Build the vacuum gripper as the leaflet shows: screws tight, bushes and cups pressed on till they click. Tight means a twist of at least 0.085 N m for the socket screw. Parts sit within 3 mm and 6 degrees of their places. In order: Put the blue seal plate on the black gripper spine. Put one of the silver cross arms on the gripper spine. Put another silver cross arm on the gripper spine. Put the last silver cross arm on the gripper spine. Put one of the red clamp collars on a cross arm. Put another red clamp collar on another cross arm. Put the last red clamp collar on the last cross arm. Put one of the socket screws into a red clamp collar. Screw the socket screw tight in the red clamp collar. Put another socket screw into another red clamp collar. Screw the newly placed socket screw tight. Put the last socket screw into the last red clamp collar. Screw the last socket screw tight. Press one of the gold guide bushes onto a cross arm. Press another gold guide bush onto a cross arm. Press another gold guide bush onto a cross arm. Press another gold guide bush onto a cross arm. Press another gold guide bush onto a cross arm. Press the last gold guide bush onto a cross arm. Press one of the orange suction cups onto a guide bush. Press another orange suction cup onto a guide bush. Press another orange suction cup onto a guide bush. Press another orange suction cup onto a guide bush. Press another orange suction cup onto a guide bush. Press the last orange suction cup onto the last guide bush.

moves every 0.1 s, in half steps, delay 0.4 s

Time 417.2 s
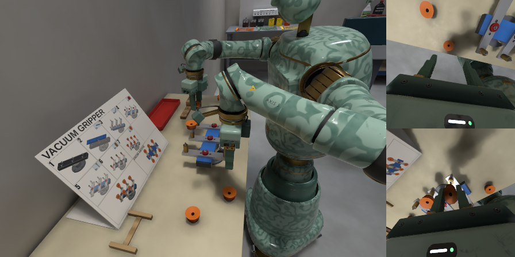C533 R501597435499600500561501579027e522555503 L522596355499600500524500597064e573551305

R497520501
R494538504
R494536504503502499500
R499526502
R503520499500500500500
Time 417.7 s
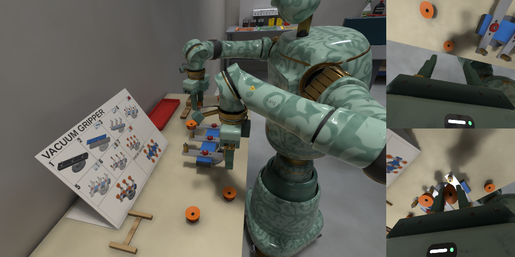C533 R501597435499600500561501579027e522555503 L522596355499600500524500597064e573551305

R502514501
R500512500
hold
hold
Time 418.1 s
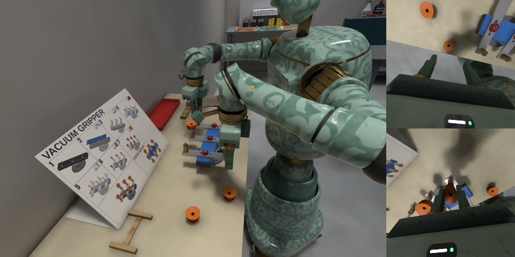C533 R500604435500600501561499579027e522559503 L522596355499600500524500597064e573551305

R500498500
R500486500
R502470501
R504464501
R505468498
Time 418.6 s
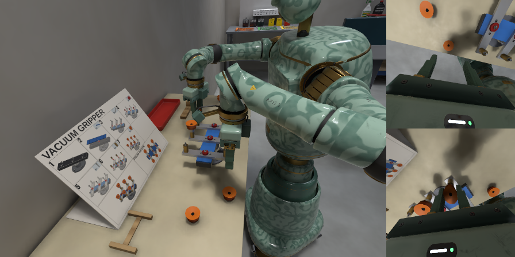C533 R500605435499600501561500579027e522560503 L522596355499600500524500597064e573551305

R508476497497500501500
R505488498
R503496499
hold
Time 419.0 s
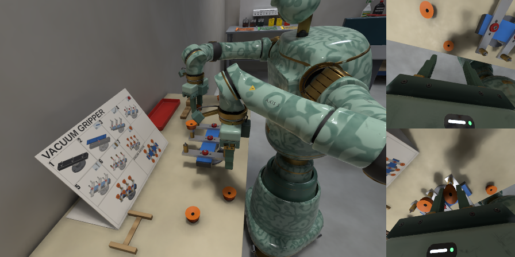C533 R500600435500600501561500579027e522556503 L522596355499600500524500597064e573551305

hold
hold
R499518504503500499500
R495536507
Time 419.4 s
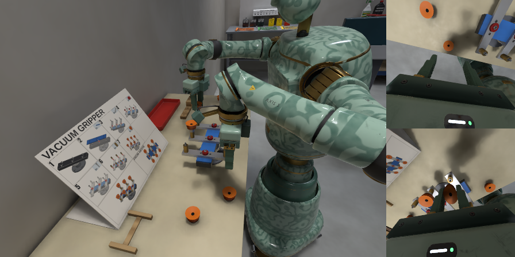C533 R501597434499600500561501579027e522555503 L522596355499600500524500597064e573551305

R494534504
R497526503e499524502
R501520503502500501500e500520500
R502514501
R502510501
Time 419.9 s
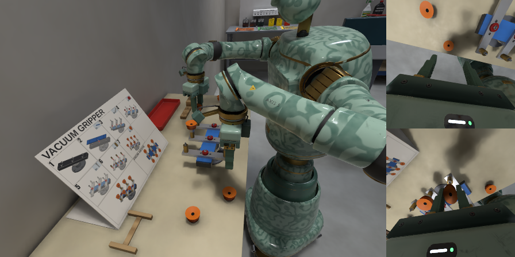C533 R501601435500600501561499579027e522557503 L522596355499600500524500597064e573551305

hold
R502508501
R502508501501500498490
R504500501501500498490
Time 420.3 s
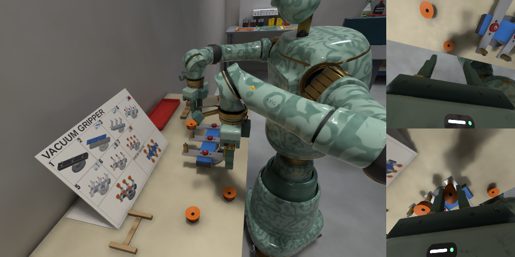C533 R500605435499600501561499579027e522560503 L522596355499600500524500597064e573551305

R504498501500500500490
R504498501500500500490
R503498503501500498490
R503498503501500498490
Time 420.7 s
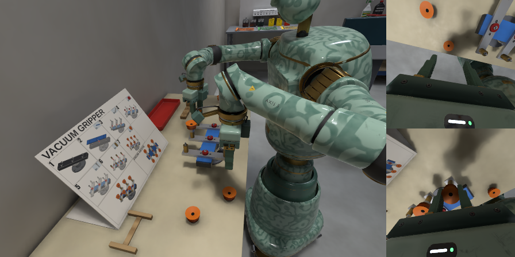C533 R500606435500600501561499579034e522561503 L522596355500600500524500597064e573551305

R503498503500500500490
hold
hold
R501506503
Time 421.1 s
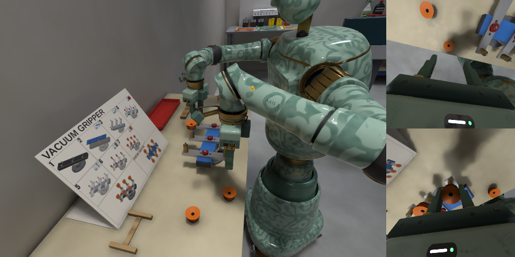C533 R500606435500600501561499579038e522561503 L522596355499600500524500597064e573551305

R501512503
R503516503
R503518503
R503518503
